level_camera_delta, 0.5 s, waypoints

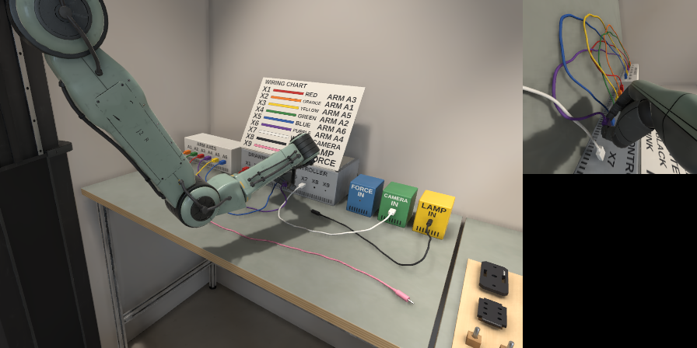R 102 427 1048, 37 72 58, -84 -1 55, 3, tips 20 42 147, 21 72 149, 8 54 76, -14 52 68. Base. Camera 493, 2 36 93, 100 -4 0

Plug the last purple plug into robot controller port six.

R506506508500501500497t502512496i502487496m500499501r500499501 B500500500
